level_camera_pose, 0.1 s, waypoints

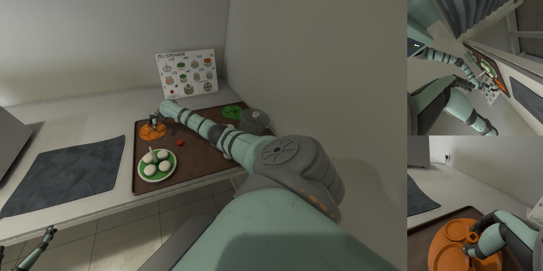R -287 527 552, -36 89 -26, -59 0 81, 29, tips 13 20 104, 18 61 105, 3 63 105. L -419 409 36, -34 21 91, -94 0 -35, 81, tips 13 10 103, 18 -89 104, 3 -90 105. Base. Head -44 47. Camera 1550, 0 73 68, 100 -1 0
R428632388464589474441500581029t500500500i500500500m500500500 L395602259466521591406500465081t500500500i500500500m500500500 B500500500 E500500

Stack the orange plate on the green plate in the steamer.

R428632388464589474441500581012t500509500i500489500m500488500 E502500
